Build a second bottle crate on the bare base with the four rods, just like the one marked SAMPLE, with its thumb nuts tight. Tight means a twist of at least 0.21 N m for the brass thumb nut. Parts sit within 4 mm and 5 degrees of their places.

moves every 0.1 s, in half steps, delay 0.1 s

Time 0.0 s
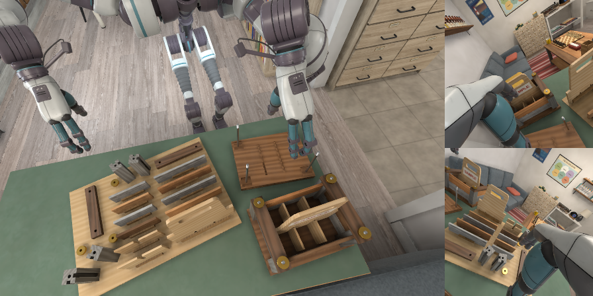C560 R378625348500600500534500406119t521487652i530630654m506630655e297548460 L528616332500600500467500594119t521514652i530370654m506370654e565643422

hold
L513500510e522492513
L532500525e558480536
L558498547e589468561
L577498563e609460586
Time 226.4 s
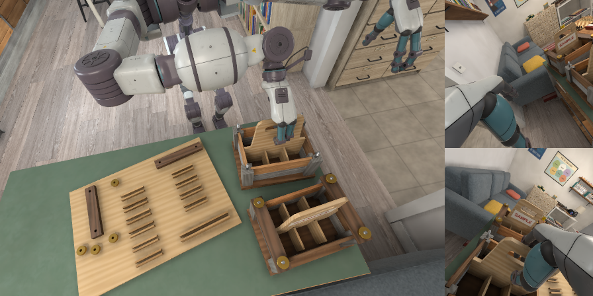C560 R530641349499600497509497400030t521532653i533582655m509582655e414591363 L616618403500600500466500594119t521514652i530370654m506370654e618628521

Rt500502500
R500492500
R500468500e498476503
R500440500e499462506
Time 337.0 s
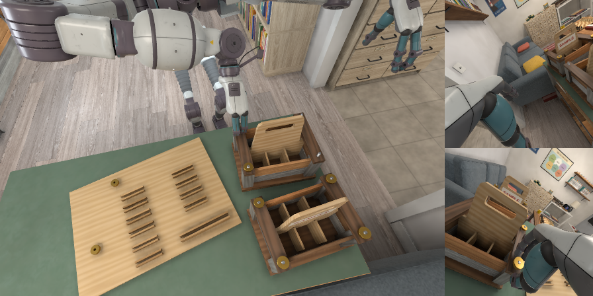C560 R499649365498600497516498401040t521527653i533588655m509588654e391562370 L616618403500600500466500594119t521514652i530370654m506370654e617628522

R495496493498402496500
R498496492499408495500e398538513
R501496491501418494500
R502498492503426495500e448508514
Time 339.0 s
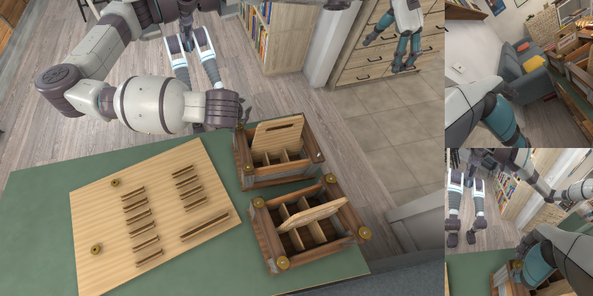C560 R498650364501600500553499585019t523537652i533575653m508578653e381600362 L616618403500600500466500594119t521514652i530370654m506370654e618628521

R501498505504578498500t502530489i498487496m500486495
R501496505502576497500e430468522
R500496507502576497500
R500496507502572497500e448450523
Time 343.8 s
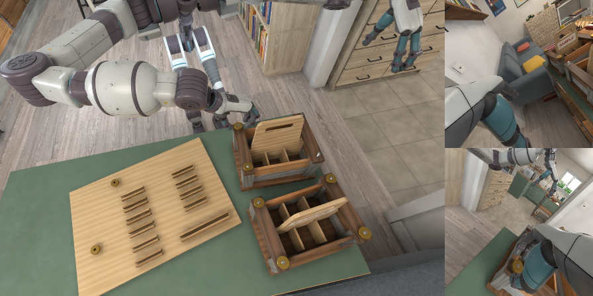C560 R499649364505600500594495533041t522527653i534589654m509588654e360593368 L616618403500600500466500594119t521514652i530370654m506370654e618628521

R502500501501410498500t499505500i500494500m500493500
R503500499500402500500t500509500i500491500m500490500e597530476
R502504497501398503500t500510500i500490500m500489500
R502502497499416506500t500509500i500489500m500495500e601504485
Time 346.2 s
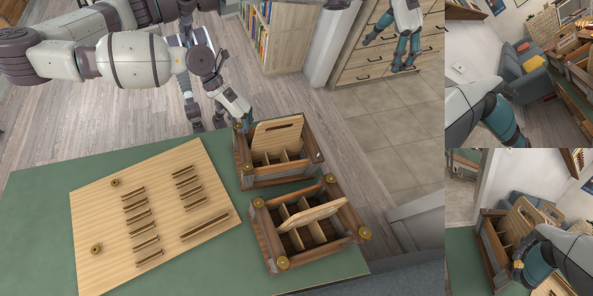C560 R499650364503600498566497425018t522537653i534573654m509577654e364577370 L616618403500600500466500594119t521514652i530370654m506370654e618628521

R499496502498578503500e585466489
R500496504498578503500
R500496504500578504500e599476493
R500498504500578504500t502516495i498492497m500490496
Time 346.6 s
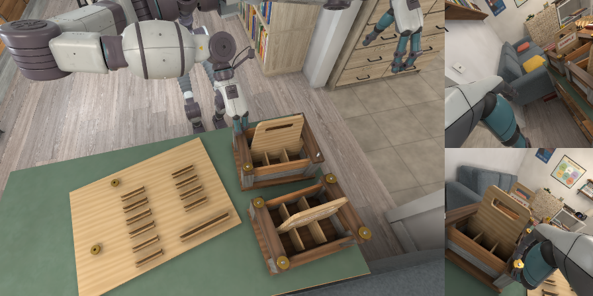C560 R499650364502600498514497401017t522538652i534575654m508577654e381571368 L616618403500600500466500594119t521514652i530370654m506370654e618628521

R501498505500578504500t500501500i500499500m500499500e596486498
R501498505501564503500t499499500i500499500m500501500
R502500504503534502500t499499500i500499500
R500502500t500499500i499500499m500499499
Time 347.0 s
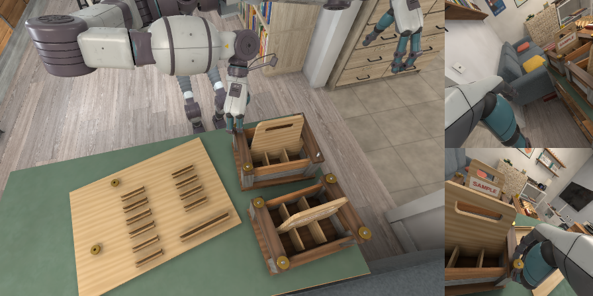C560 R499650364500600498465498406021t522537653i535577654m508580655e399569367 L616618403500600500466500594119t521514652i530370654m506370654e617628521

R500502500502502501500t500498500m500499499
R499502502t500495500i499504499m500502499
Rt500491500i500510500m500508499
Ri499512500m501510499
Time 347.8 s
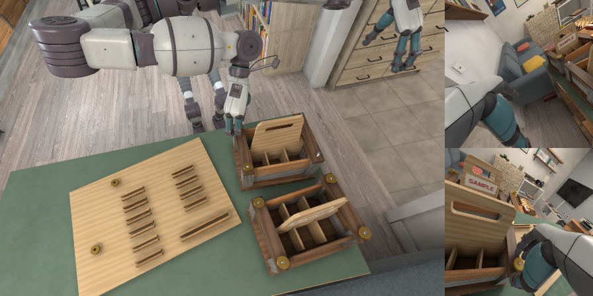C560 R499650364499600500466499406042t522528653i534590655m509589654e401570367 L616618403500600500466500594119t521514652i530370654m506370654e618628521

R495496504497402501500i500499500e395502506
R494494503497396498500e378510510
R493494500496398495500
R495496497496402495500e380534516
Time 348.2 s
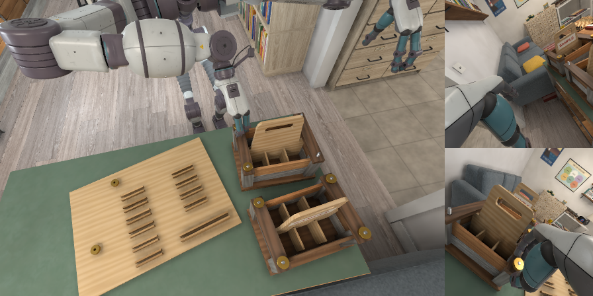C560 R499649365499600497535497406040t522528654i534588655m509588655e382571368 L616618403500600500466500594119t521514652i530370654m506370654e617628522

R499498495499410495500
R502496492500418496500e424524516
R502498492502426497500e447504516
R501500494504434498500e466502510
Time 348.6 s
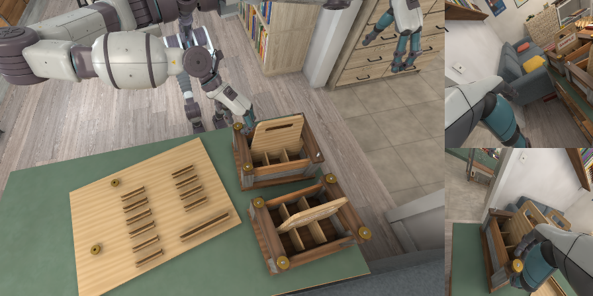C560 R499649364502600495585496447040t522528654i534588655m509588655e363576371 L616618403500600500466500594119t521514652i530370654m506370654e618628522

R502498497504438498500
R503500499504440498500
R502500501504442498500e496564486
R500502504503440499500e499590481
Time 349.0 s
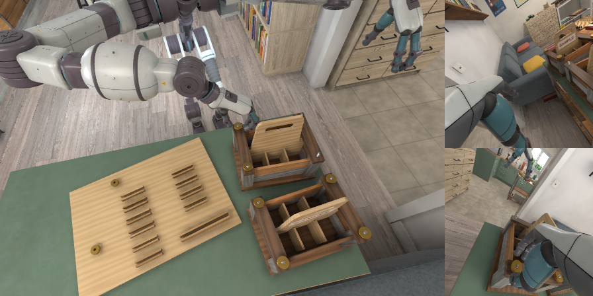C560 R499649364504600498600496491040t522528654i534588655m509588655e358579372 L616618403500600500466500594119t521514652i530370654m506370654e617628521

R498502503503438499500
R498502503503434499500
R501498503501426498500
R501500503501418498500t500503500i500498500m500498500e561548478
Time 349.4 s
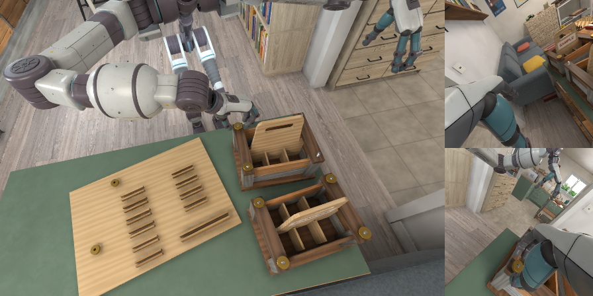C560 R498649364505600500592495538040t522528654i534588655m509588655e361595368 L616618403500600500466500594119t521514652i530370654m506370654e618628521

R502502501501408498500t500506500i500494500m500494500e586534476
R503502499502400501500t500509500i500491500m500491500
R504504498501396503500t499511500i500489500m500490500e619514479
R505502496498402503500t499499500i500494500
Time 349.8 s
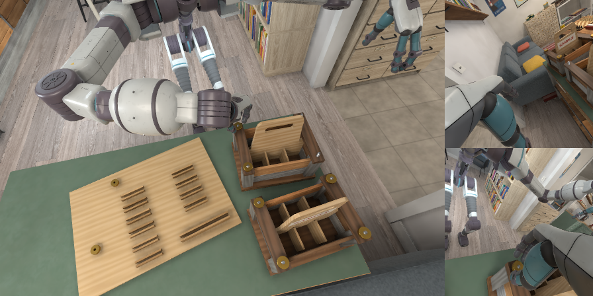C560 R498649364506600503546494589028t522533654i534581655m509581655e377604363 L616618403500600500466500594119t521514652i530370654m506370654e618628521

R504502498494440506500i500494500m500494500
R502504501492484509500t500509498i500497499m500497499
R497502501493530508500t501524494i499491497m499492496e480484502
R496500500498562503500t503535488i497486494m499487493
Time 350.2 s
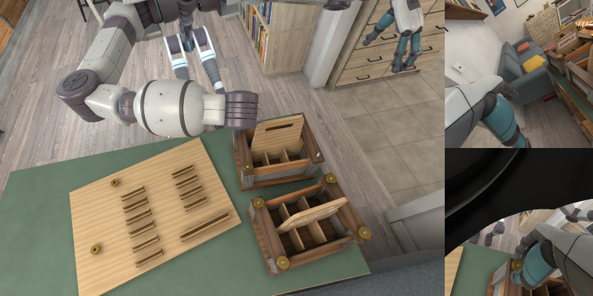C560 R499650364501600501515499599022t521534654i534576655m509576655e392605361 L616618403500600500466500594119t521514652i530370654m506370654e618628521

R496500500503576499500t505537486i497484494m499485492e418492510
R496498502504578498500t506534487m499483492
R500496504502578497500t506533488e414486517
R499496506502578497500
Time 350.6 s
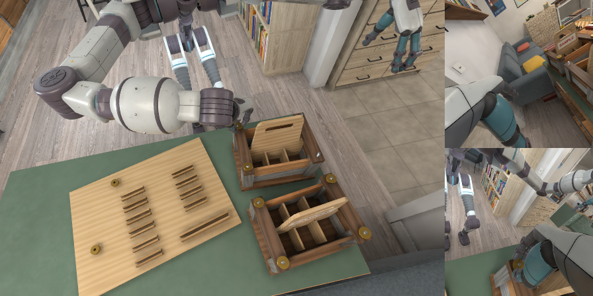C560 R498650364500600501565499576017t519538653i534574654m508577654e378602363 L616618403500600500466500594119t521514652i530370654m506370654e617628522

R500494507502578497500t507531489i497486495m500484493e425470521
R500494507502576497500t508530489m500485493
R500494507502572497500t508529490i497487496m500485494e446456522
R499494509502566497500t508528491i497488496m499486494
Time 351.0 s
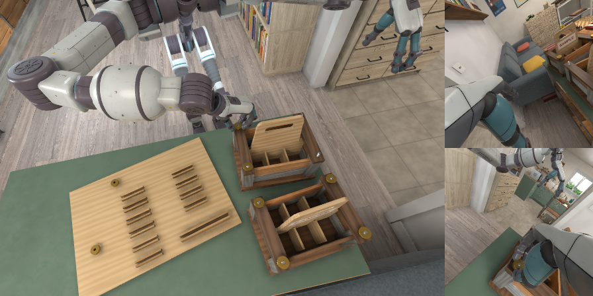C560 R498650364502600501596498528017t518538653i534574654m509577654e363596367 L616618403500600500466500594119t521514652i530370654m506370654e618628521

R500494507499562497500
R501496505498560499500t508526491e488448514
R502496504498560499500t507525492
R503494502498560499500i498488496m500487495
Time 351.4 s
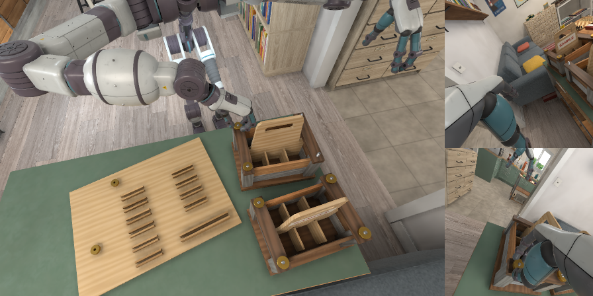C560 R498650364502600500598498481017t520538653i534575655m508577654e358586370 L616618403500600500466500594119t521514652i530370654m506370654e617628521

R504494500499562497500e518472501
R505492499498566496500
R505492499497572498500
R504492498498578499500t504525492m500489495e560474488
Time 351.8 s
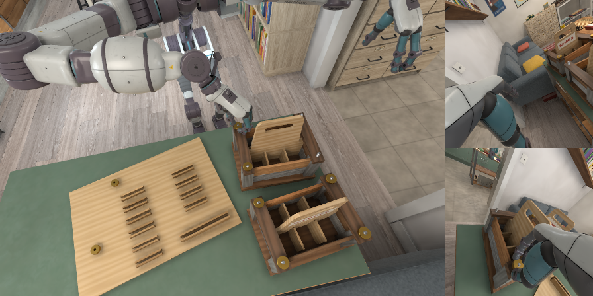C560 R499650364503600499578497438017t522537653i534575655m508575654e361580371 L616618403500600500466500594119t521514652i530370654m506370654e617628521

R503494499499578502500e573470487
R503496502498578503500e589468487
R502496504498578503500t504524493i498489496
R501496505498580503500t503518495i498492497m500492497e600474491
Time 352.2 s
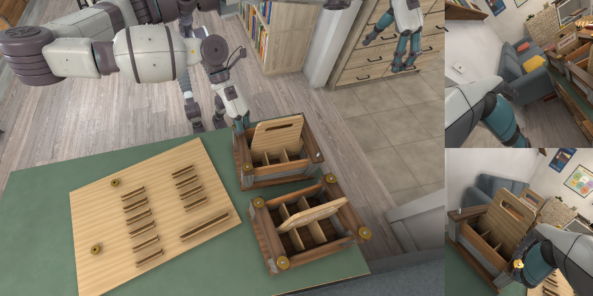C560 R499650364502600498531497405017t521537653i534575655m508576654e375575368 L616618403500600500466500594119t521514652i530370654m506370654e618628521

R501496505500580504500t501506499i499497499m500497499
R504496505500574504500t500499500i500499500m500499500e594484497
R502500504502546504500t500498500i500499500m500500499
R502502501503518502500i499500500
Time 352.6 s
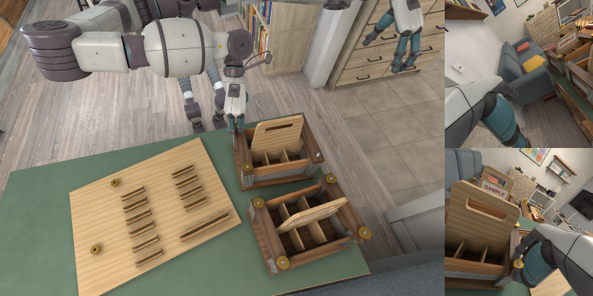C560 R499650364500600498477498403020t521537654i535577655m508578655e395572366 L616618403500600500466500594119t521514652i530370654m506370654e618628521

Rt500498500i499500499m500499499
R501502503502500501500t500497500i499502499m500501499
R501500503t500494500i500508499m500506500
Rt500492499i499512499m501510499
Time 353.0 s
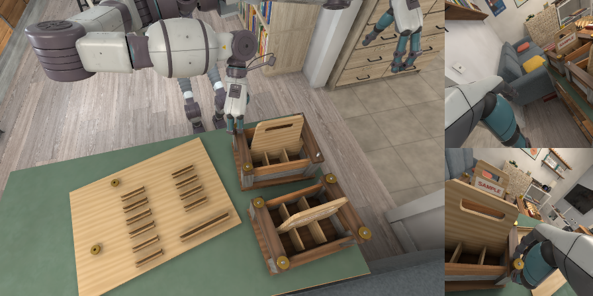C560 R499650364500600500473500404025t521534653i534579655m508580654e397572366 L616618403500600500466500594119t521514652i530370654m506370654e617628522

Rt500494500i499512500m502511500
R500500500i500505500m501505500
R500500500500486500500i500500501
R499500502497448501500m500498500
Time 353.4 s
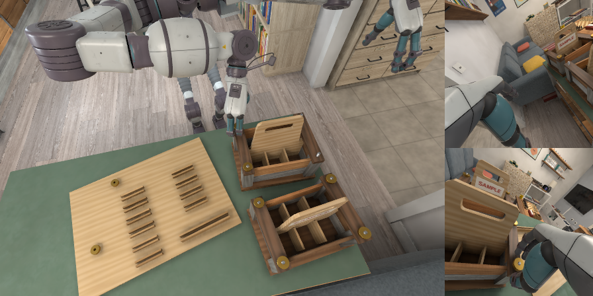C560 R499650364500600500475500403043t521527653i533590654m509590654e397572366 L616618403500600500466500594119t521514652i530370654m506370654e617628522

R496496502497414501500i500498500e408502507
R494494503497400498500
R493494500497398498500e375528513
R495498497498404496500e386530517
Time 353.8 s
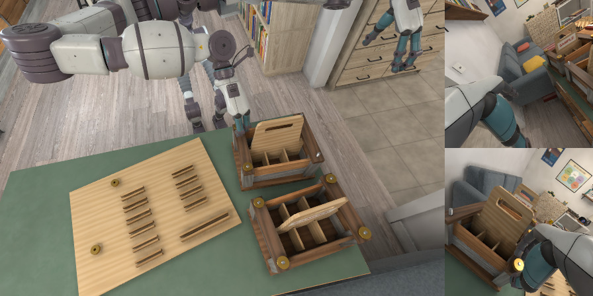C560 R499649365499600497536497407041t521527653i533588654m509588654e381573367 L616618403500600500466500594119t521514652i530370654m506370654e617628522

R500498493499410495500
R501498491501418494500e421528517
R500500493503424495500e449506517
R501498494502432497500
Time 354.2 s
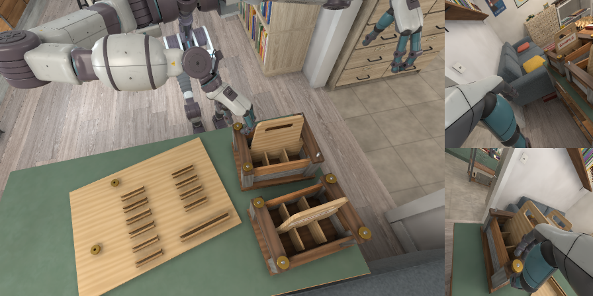C560 R498649364502600496586496448041t521527653i534588654m509588654e362579370 L616618403500600500466500594119t521514652i530370654m506370654e617628522

R504498498502438497500
R504502500503440499500
R502502501503440499500e500570484
R500502504504438500500e507590481
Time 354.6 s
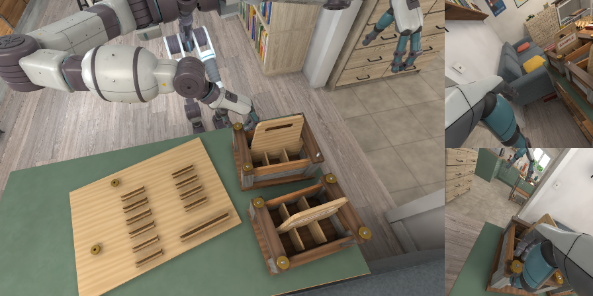C560 R499649364504600497600496493041t521527653i534588654m509588654e358582371 L616618403500600500466500594119t521514652i530370654m506370654e618628521

R497504505504434500500
R498500503503428499500
R501500503502420497500e553546480
R502500501502412497500t500503500i500499500m500498500
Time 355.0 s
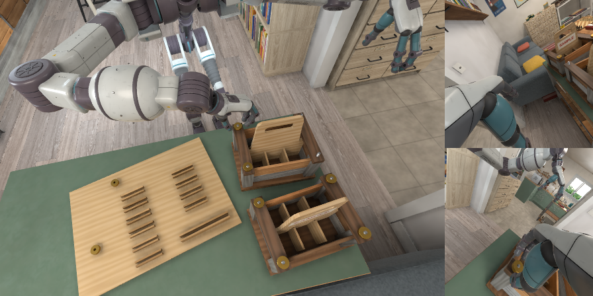C560 R498649364505600500590496544040t521527653i534588654m509588654e362598367 L616618403500600500466500594119t521514652i530370654m506370654e618629521

R503502499502406501500t500506500i500495500m500495500
R503508499501402503500t500509500i500492500m500492500e611522476
R504504498498398503500t500511500i500489500m500490500e619504481
R504500498497408505500t500499499i500489500m500489500
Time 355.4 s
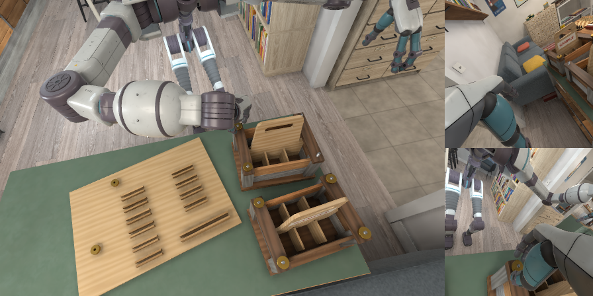C560 R498650364505600503540495592029t521533654i534582655m509582654e379606362 L616618403500600500466500594119t521514652i530370654m506370654e617628521

R502502501496446507500t501507498i500499499m500499499
R499506502493488508500t501519494i499497498m499497497e522486499
R497504498494532506500t503533489i498492496m499493495
R497502501498564503500t503532488i498489496m499490495e434494506
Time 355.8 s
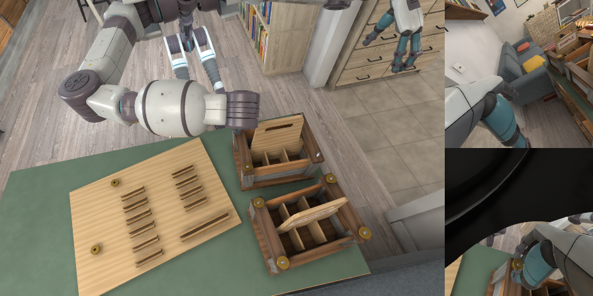C560 R499650363501600500512499599020t521537653i533577654m508578653e393605361 L616618403500600500466500594119t521514652i530370654m506370654e618628521

R497500505502578501500t505531488i498485495m500487495
R499498506504580498500t505530489m500486495e414494513
R499496506504578498500t506530489
R500496507504578498500e417482519
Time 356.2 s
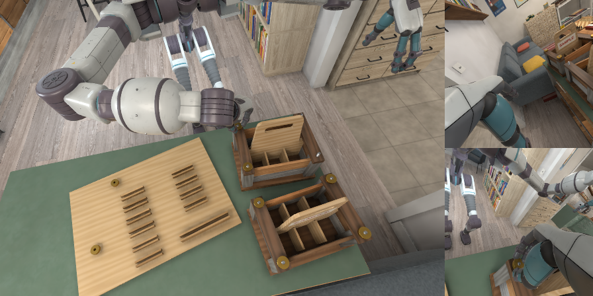C560 R498650363500600501564499577017t519539652i534576653m509577653e378603363 L616618403500600500466500594119t521514652i530370654m506370654e618628521

R499496509503578495500
R501496510503576495500e431464523
R501496510502572497500t507531488
R501496510501568498500
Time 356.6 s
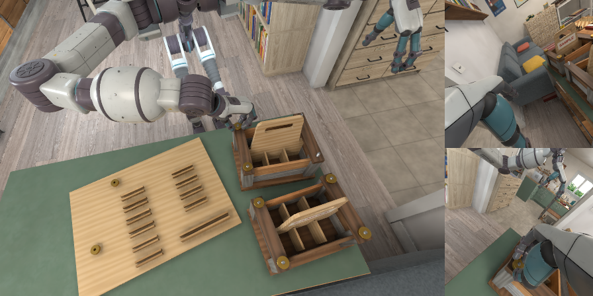C560 R498650364502600501595498530017t519539652i534576653m509577653e363598367 L616618403500600500466500594119t521514652i530370654m506370654e617628521

R502496508501564498500
R503496506501560498500e486454513
R502496504498558499500t508531488
R504496500498560499500
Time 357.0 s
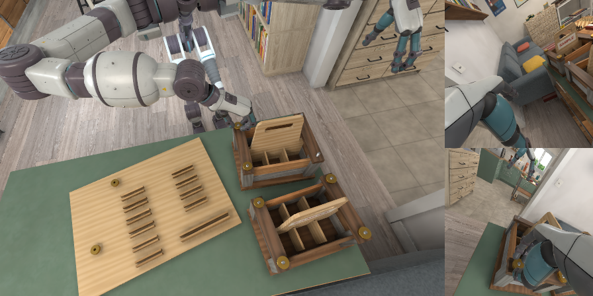C560 R498650364502600501599498483017t519539652i534576654m509577653e358588370 L616618403500600500466500594119t521514652i530370654m506370654e617628521

R505494499499564497500
R506494497498568496500e530474496
R506494497497572498500
R506494497498576499500
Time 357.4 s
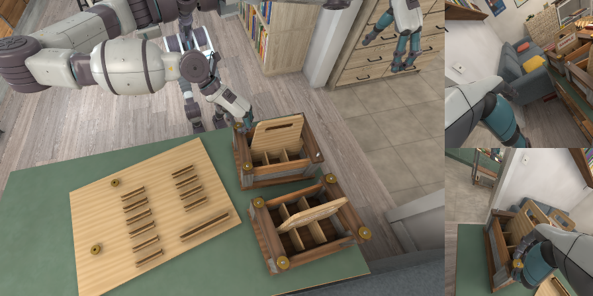C560 R498650364503600499579497439017t522539652i534576654m509576653e360582370 L616618403500600500466500594119t521514652i530370654m506370654e617628521

R505494499497578501500e574474485
R503496499499578502500e586466487
R503496502498578503500
R503496502500580504500t504523493i498490497m500492497e601474489
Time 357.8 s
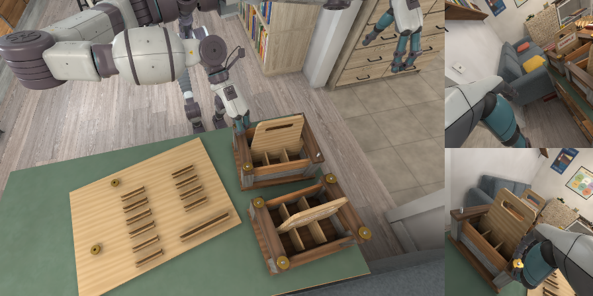C560 R498650364502600498533497406017t522539652i534577654m509576653e374578367 L616618403500600500466500594119t521514652i530370654m506370654e618628521

R503496502500580504500t501506498i499497499m500497499
R503496502500572504500t500499500i499500500m500500499e591488495
R503498502501544503500i500501500m500501500
R503500499503516502500t500499500
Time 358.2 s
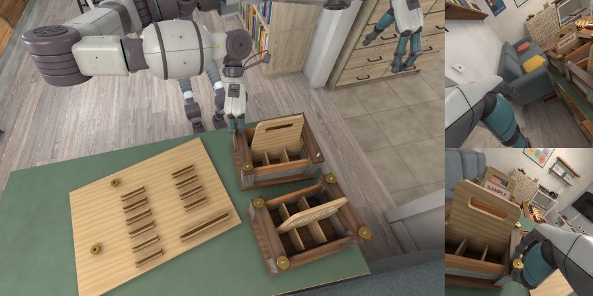C560 R499650364500600498480498402020t522537653i534578654m508578654e393575365 L616618403500600500466500594119t521514652i530370654m506370654e618628521

R500502500i500501500m500500499
Rt500497500i500503500m500502500
R502502501500500500500t500492500i500508500m500508500
Rt500491501i499511500m500512501
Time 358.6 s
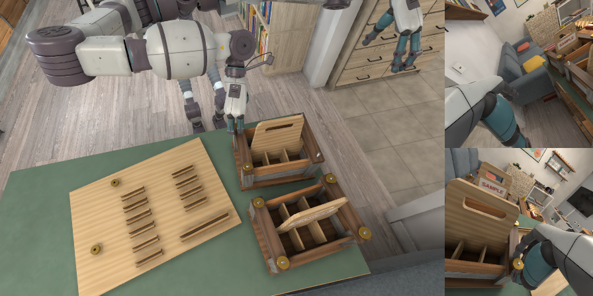C560 R499650364499600500477500403025t522535653i535581654m508579653e396575365 L616618403500600500466500594119t521514652i530370654m506370654e617628522

Rt500494500i499507500
Rt500498500i499502500m501504500
R500498500500474500500m501499500
R499496502497432501500e428502505
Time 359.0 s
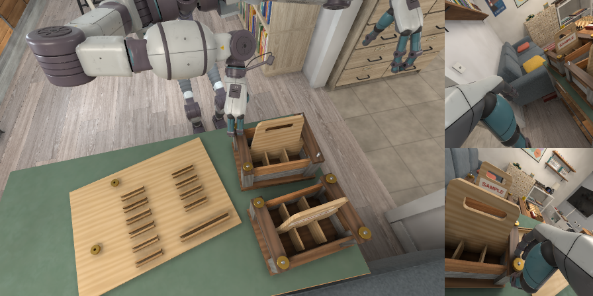C560 R499650364500600500480500402041t522528653i534589654m509590654e396575365 L616618403500600500466500594119t521514652i530370654m506370654e617628522

R495496504496406500500e393504510
R492496502497398498500
R494496499498402496500e382528517
R497496494499406495500
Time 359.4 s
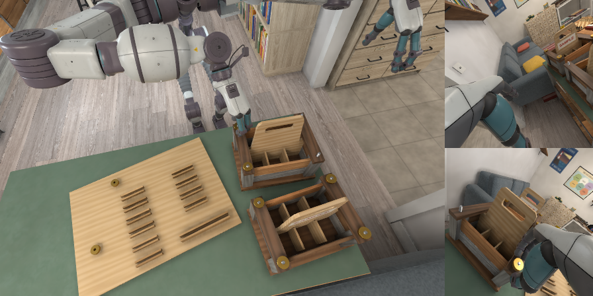C560 R498649365499600497546497411040t521528653i533588654m509588654e377577367 L616618403500600500466500594119t521514652i530370654m506370654e617628522

R500496493499414495500e416530518
R500498493500422496500
R500498496502430497500e462518510
R502500497504436498500
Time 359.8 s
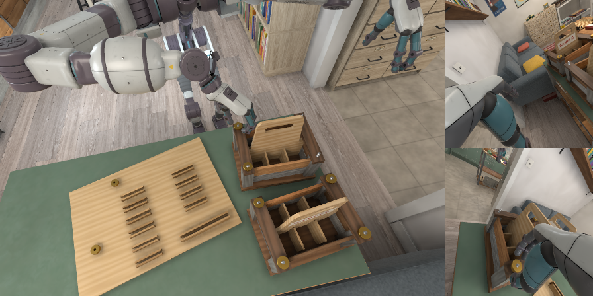C560 R499649364502600496589496455040t521528653i533588654m509588654e360582370 L616618403500600500466500594119t521514652i530370654m506370654e617628522

R501502498504438498500
R500502500503438499500
R499500502503436499500e508568486
R500502504503432499500
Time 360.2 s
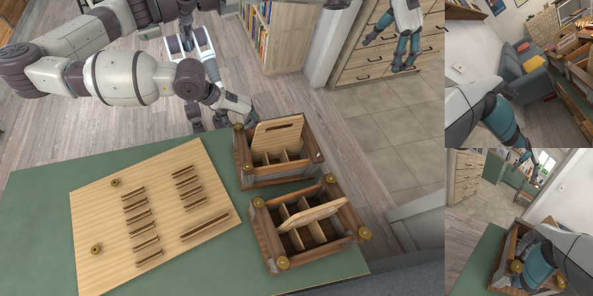C560 R499649364503600498600497500040t521528653i533588654m509588654e358587370 L616618403500600500466500594119t521514652i530370654m506370654e617628522

R498504503503428499500
R499500502502422497500
R502500501502416497500e563544479
R502502501502410501500t500503500i500497500m500496500
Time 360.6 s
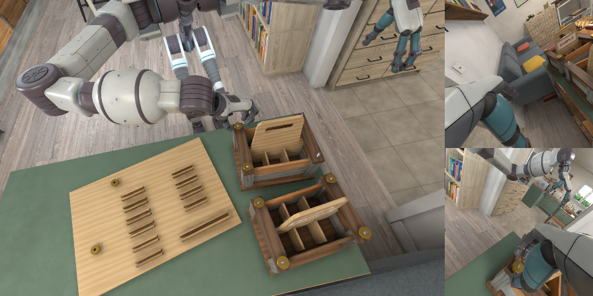C560 R498649365506600501584495553040t522528653i533588654m509588654e364602366 L616618403500600500466500594119t521514652i530370654m506370654e618628521

R501502498501404503500t500507500i500493500m500493500e604520477
R502504497499400502500t500510500i500490500m500490500
R502502497498402503500t500510500i500489500m500489500e616500487
R501504498496434507500t500499500i500501500m499500500
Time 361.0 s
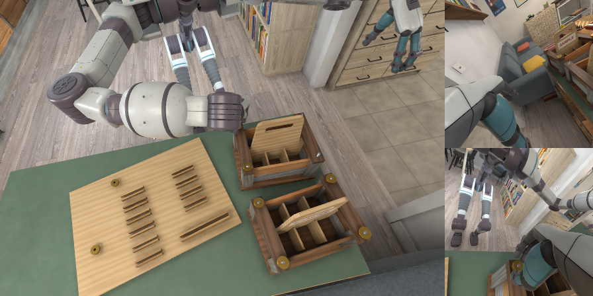C560 R498650364505600504528495596025t522534653i534580654m510580654e383607362 L616618403500600500466500594119t521514652i530370654m506370654e618628521

R500504500493476508500t500508497i499500499m499499498
R497504501494520506500t501521493i499494497m499493495
R497500501498556503500t502525492i499490497m499490496e447492504
R496500502502572501500t503522493
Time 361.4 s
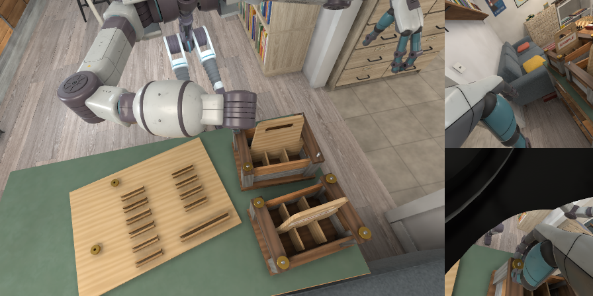C560 R499650364501600500522500598020t521538652i533578653m509578653e392606361 L616618403500600500466500594119t521514652i530370654m506370654e617628522

R498498503503576499500t504524492i498491497m500490496e420492511
R499496506501576498500t505526490i498489496m500489495
R499496506502576497500
R499494506503574495500t505530489i498486496m500486495e422478519
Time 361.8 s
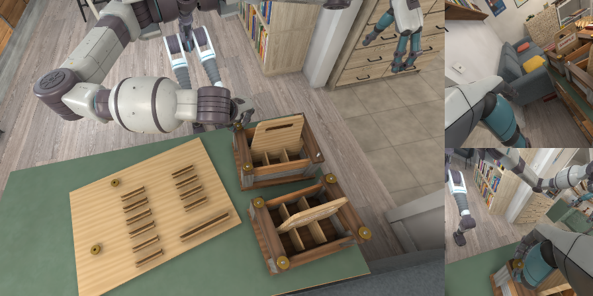C560 R498651364500600501571500571018t521539652i533577653m508577653e376604363 L616618403500600500466500594119t521514652i530370654m506370654e617628522

R500494507503574495500
R499494509502572497500
R499494509501568498500e457456519
R500496507499564497500e469450517
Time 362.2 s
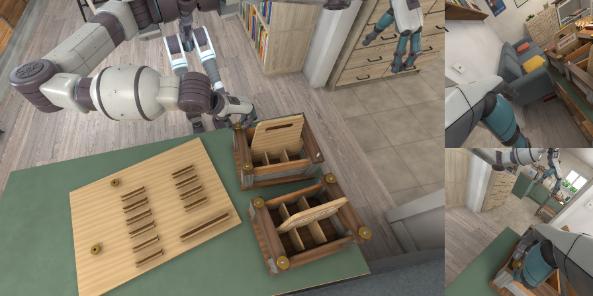C560 R498650364502600502597498524018t520539652i533576654m509577653e362598367 L616618403500600500466500594119t521514652i530370654m506370654e618628521

R501496505499560497500
R502496504500558500500
R503496502500558500500
R504494500498560499500
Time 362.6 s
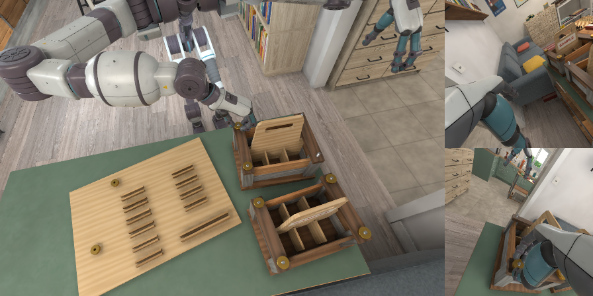C560 R499650364502600501598498479018t521539652i533576654m509577653e358589370 L616618403500600500466500594119t521514652i530370654m506370654e618628521

R504494498497562498500e514472499
R504494498497566498500
R505492496498570499500
R504494498498574499500e558476487
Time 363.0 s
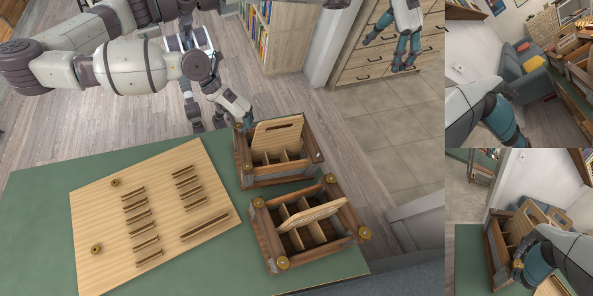C560 R499650364503600499577497436018t522538652i534576654m509576653e361584369 L616618403500600500466500594119t521514652i530370654m506370654e617628522

R503494499497576501500
R503494502498576503500e587470486
R503496502498576503500t504526491i498488496m499489495
R502496504498576503500t502511497i499495498m500495498e594474490
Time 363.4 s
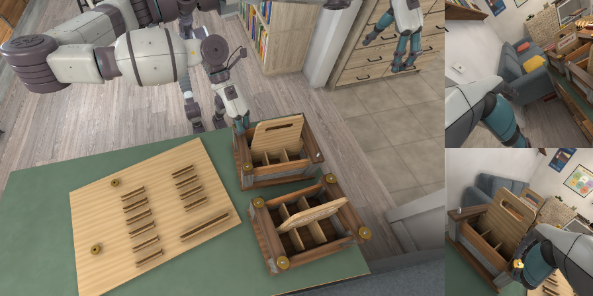C560 R499650364502600498531497405018t522538652i534576654m509576653e375580366 L616618403500600500466500594119t521514652i530370654m506370654e618628521

R502494504501574503500t500499500i500501500m501500500
R503496502502550504500m501500500
R503498502502520504500t500499500m500500499
R502500501503506502500t500499500i499500500m500500499
